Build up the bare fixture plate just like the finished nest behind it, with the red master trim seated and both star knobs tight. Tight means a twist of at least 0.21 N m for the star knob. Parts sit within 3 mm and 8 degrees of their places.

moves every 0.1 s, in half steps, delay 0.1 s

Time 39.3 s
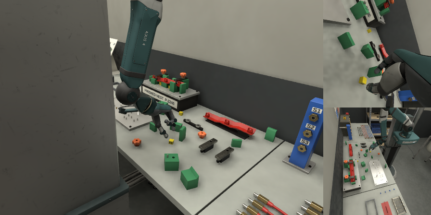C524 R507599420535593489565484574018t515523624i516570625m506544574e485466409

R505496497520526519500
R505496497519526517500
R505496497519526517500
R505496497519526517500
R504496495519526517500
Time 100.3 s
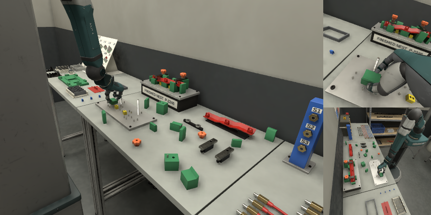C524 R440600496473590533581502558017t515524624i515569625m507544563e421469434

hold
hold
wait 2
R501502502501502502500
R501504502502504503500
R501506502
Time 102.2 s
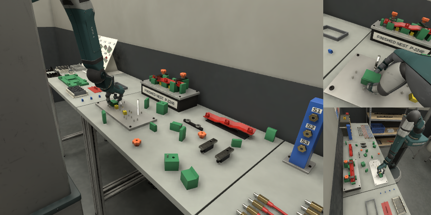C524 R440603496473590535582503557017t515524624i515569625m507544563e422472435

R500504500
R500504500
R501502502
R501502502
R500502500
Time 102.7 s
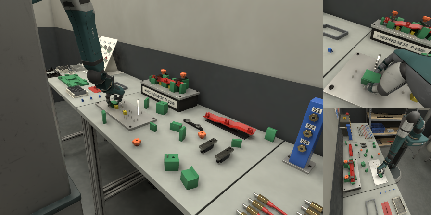C524 R440604496473590535582503557017t515524624i515569625m507544563e422473435

Rt500519495m500501499
R499502498
R500504500
hold
R500504500
hold
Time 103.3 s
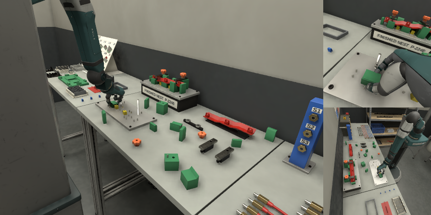C524 R440604496473590535582503557017t515525624i515569625m507545562e422473436

hold
hold
hold
R499506498
hold
R500508500
R500510500
hold
R499510498
R499512498
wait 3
R499510498
R499508498
R500506500
R500504500
R500502500500500500500
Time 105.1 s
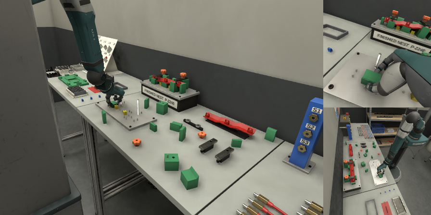C524 R440604496473590535582503557017t515525624i515569625m507545562e422474436

R499500498
hold
R500500500
R500498500
hold
R500498500
hold
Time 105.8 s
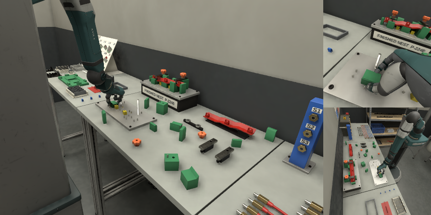C524 R440604496473590535582503557017t515525624i515569625m507545562e422473436

hold
hold
Rt502527491i504473490m500500501
R499502498t503530489i505470488
R499504498t503532489i506469488
R499506498
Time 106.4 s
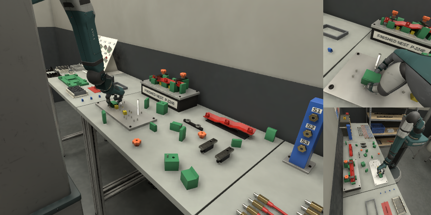C524 R440604496473590535582503557016t515525624i514569625m507545563e422473436

R501506497
R499508498m500500499
R499510498
R500512500
hold
R500514500
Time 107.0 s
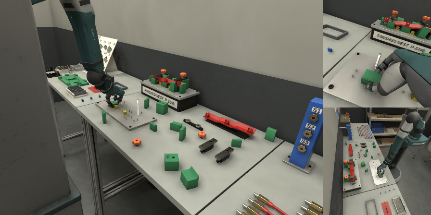C524 R440604496473590536582502557016t515525624i515568625m507545562e422474436

R502516499
R500518500
R500520500
hold
R502522499
R502524499
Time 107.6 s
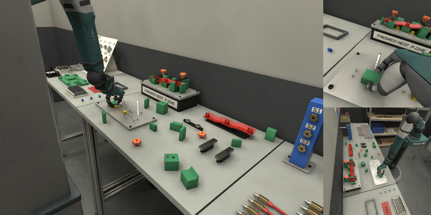C524 R440605496473589536582502557017t516525624i515568625m507545562e422474436

R499524498
hold
R501502502
hold
R501504502500500500500t502532488
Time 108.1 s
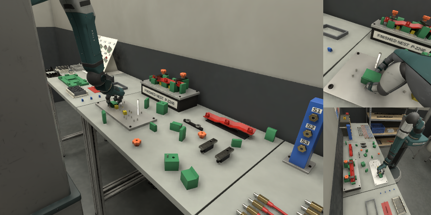C524 R440605497473590535582503557017t516525624i515568625m507545562e422474436

hold
hold
hold
R499502498
hold
R499500498
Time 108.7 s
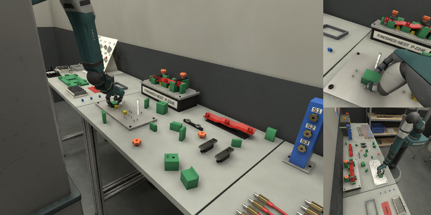C524 R440605496473589536582502557017t516525624i515568625m507545562e422474436

R499496498
R500496500
R500496500
hold
hold
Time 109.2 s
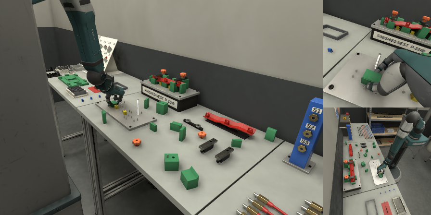C524 R440604496473590535582502557017t516525624i515568625m507545562e422473436

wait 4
R500502500t504532488
hold
R500504500
hold
hold
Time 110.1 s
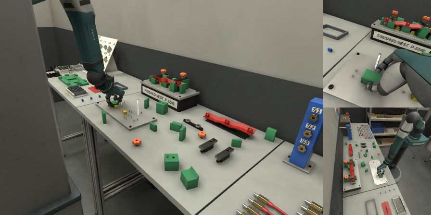C524 R440605496473590535582502557017t516525624i515568625m507545562e422474436

hold
R500502500
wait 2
Rt503526492i504475492
R500500500t501510498i501490498
Rt500499500i500501500
Rt500497500i500503500
Rt500495500i500504500
Rt499495500i500505500m500499505
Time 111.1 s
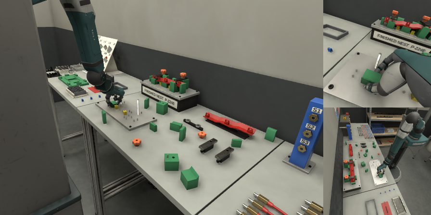C524 R440605496473590535582502557022t516522624i515572625m507545562e422474436

Rm500499506
Rt499499500i500501500m500500506
Rm500500506
R500496500m500500505
R500490500m500499505
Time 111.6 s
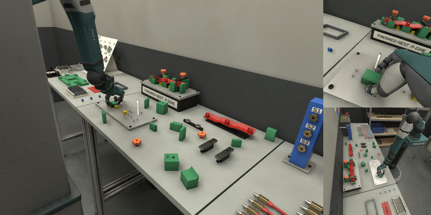C524 R440604496473590535582502557025t515519625i515575625m507544571e422474436

R498470501
R499450498
R503426489496496498500
R514414476493494492500t500499500i500502500
R532424456489490485500
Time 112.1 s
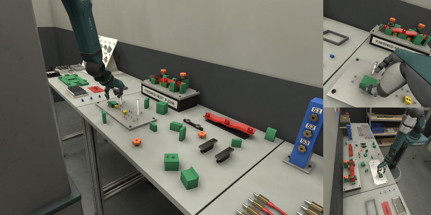C524 R441590494475591533581502558025t515519624i515575625m507543574e420461429

R549444442485486478500t500497500i500503500
R564460438483484475500
R573468442481482474500t500497500i500502500
R579476452479482475500
R581482465479482475500
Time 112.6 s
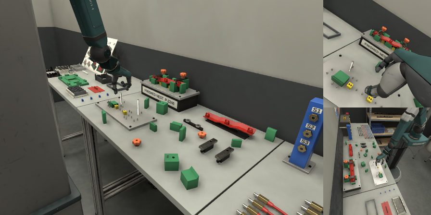C524 R457580479491598517572495569030t515516624i515578625m507543574e424450417

R586490478480480477500t500499500i500501500
R590500488478480478500t500499500i500501500
R594504492478478478500
R592506491479478480500t500499500i500501500
R582506490482480480500t500499500
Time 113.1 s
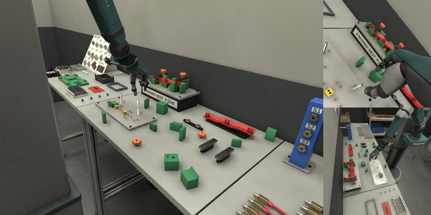C524 R481580475509600498556497582032t515515624i515579625m507543574e432454415

R568504493484482484500
R548502495489486488500
R532502495492490493500
R516500495
R506498499499498498500
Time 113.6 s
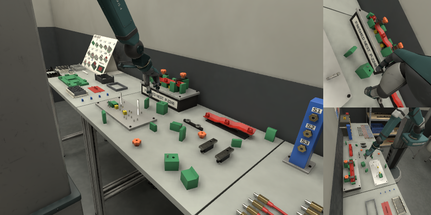C524 R492580474518598490547500588032t515514624i515579625m507543574e437457414

hold
hold
B499500500
B491500499
B477500498
R502500496 B460500496
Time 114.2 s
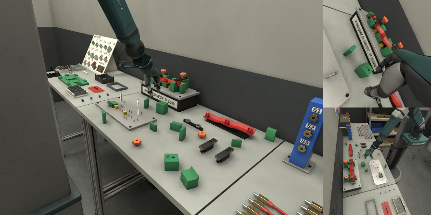C524 R493580473519598490547500588032t515514624i515579625m507543574e439457411

B449500494
B444500493
B448500494
B456500495
B471500496
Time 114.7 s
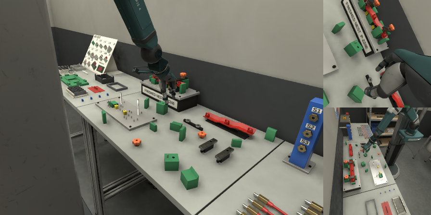C524 R512580451518598490548500588032t515514624i515579625m507543574e457457391

B487500498
hold
hold
hold
hold
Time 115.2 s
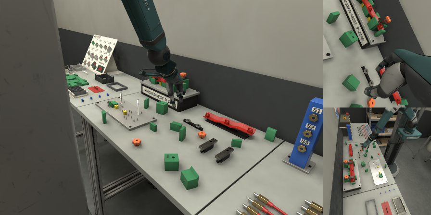C524 R516580447518598490549500587032t515514624i515579625m507543574e459457388

hold
hold
hold
hold
R500516500
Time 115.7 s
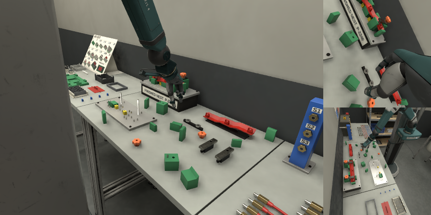C524 R516580447518598490549500587032t515514624i515579625m507543574e459457388

R500532500
R501550497
R504558495500502500500
R502558496
R499550498
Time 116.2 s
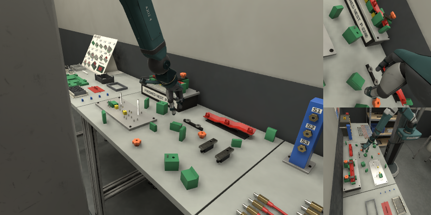C524 R516591446518598490549500587032t515514624i515579625m507543574e463465392

R497536499
R498522501
R499514503
R499510503500500500500
hold
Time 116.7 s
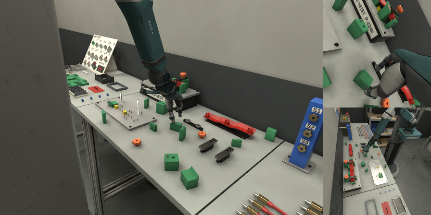C524 R516598447518598490549500587032t515514624i515579625m507543574e465470394

hold
hold
R500502500
R500506500
R501510502
R501510502
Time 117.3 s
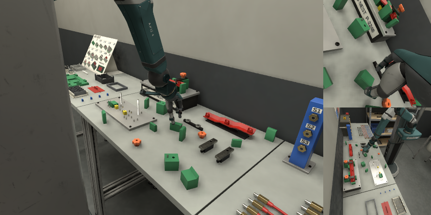C524 R516599447518598490549500587032t515514624i515579625m507543574e465471394

R501512502
R498512501
R498514501
R498512501
R498512501
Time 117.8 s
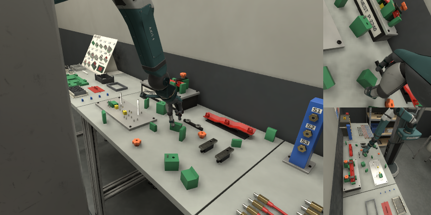C524 R516603447518598490549500587032t515514624i515579625m507543574e466474395

R500512500
R500512500
R500512500
R500508500
hold
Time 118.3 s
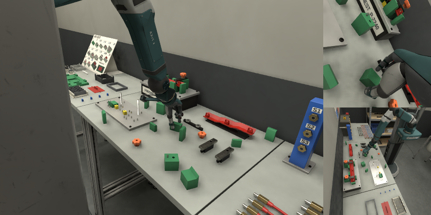C524 R516606447518598490549500587032t515514624i515579625m507543574e466476396

hold
R499500498t500503500i500498500
Rt500505500i500495500
Rt500505500
Rt500505500i500495500
Rt500504500i500495500
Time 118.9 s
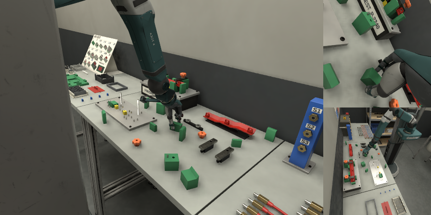C524 R516606447518598490549500587026t515518625i515575625m507543574e466476396

Rt500504500i500495500
Rt500504500i500495500
Rt500504500i500495500
Rt500502500i501500500
Rt500507499i501493499m500500499
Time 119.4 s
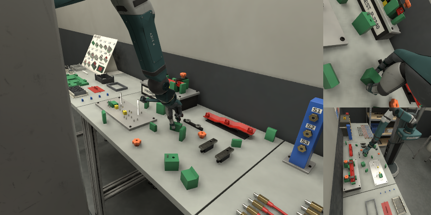C524 R516606447518598490549500587019t515522625i515570626m507543574e466476396

Rt501514496i502486496m500500497
Rt501520494i502480494
Rm500500497
Rt502520495i503481495m500500497
Rm500500497
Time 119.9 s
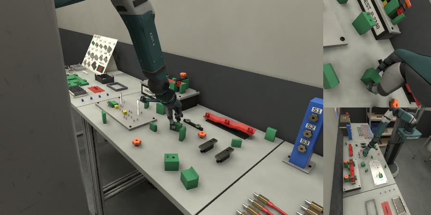C524 R516606447518598490549500587016t515524624i515568625m507544570e466476396

R500500500m500500497
hold
Ri502480494m500500497
hold
Rm500500497
hold
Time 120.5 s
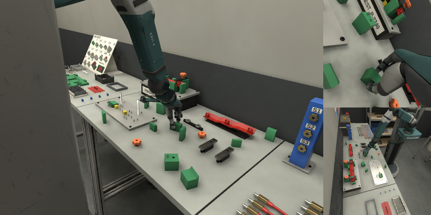C524 R516606447518598490549500587016t515524624i515569625m507544565e466476396

R500496500
R500490500m500501498
R501474502
R502454499
R499430491
R497416479500502500500
